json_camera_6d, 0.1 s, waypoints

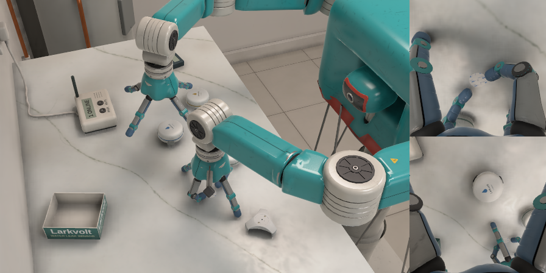R -101 -51 1070, -3 69 72, 79 45 -41, 126, tips 0 -105 99, 104 0 100, 0 103 101, -104 0 100. L 13 124 1030, 1 72 69, -74 48 -48, 30, tips 0 22 111, 83 0 118, 0 -21 111, -89 0 115. Camera 811, 0 -72 -70
{"right": {"position": [-0.101, -0.051, 1.070], "rotation": [0.608, -0.558, 0.565, 0.793, 0.454, -0.406], "gripper": 0.126, "thumb": [0.000, -0.105, 0.099], "index": [0.104, 0.000, 0.100], "middle": [0.000, 0.103, 0.101], "ring": [-0.104, 0.000, 0.100]}, "left": {"position": [0.013, 0.124, 1.030], "rotation": [0.676, 0.503, -0.538, -0.737, 0.476, -0.481], "gripper": 0.030, "thumb": [0.000, 0.022, 0.111], "index": [0.083, 0.000, 0.118], "middle": [0.000, -0.021, 0.111], "ring": [-0.089, 0.000, 0.115]}}

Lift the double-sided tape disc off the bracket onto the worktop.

{"right": {"position": [-0.101, -0.051, 1.070], "rotation": [0.611, -0.556, 0.564, 0.791, 0.458, -0.406], "gripper": 0.126, "thumb": [0.000, -0.105, 0.100], "index": [0.105, 0.000, 0.100], "middle": [0.000, 0.105, 0.099], "ring": [-0.105, 0.000, 0.100]}, "left": {"position": [0.011, 0.122, 1.030], "rotation": [0.843, 0.366, -0.394, -0.537, 0.596, -0.597], "gripper": 0.031, "thumb": [0.000, 0.022, 0.111], "index": [0.083, 0.000, 0.118], "middle": [0.000, -0.021, 0.111], "ring": [-0.089, 0.000, 0.114]}}
